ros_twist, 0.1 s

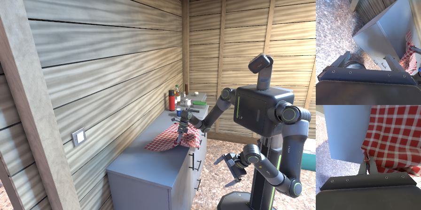R 507 -281 111, 39 13 -91, -58 -74 -35, 8. L 496 177 160, 33 -49 -81, -9 -86 49, 110. Camera 1047 769 830, -33 -88 -34, -93 37 -6

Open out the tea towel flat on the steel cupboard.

right_twist: {linear: {x: -0.108, y: 0.149, z: -0.100}, angular: {x: 0.62, y: 0.07, z: -0.83}}
right_gripper: {position: 0.006}
left_twist: {linear: {x: 0.000, y: 0.000, z: 0.000}, angular: {x: 0.00, y: 0.00, z: 0.00}}
left_gripper: {position: 0.110}
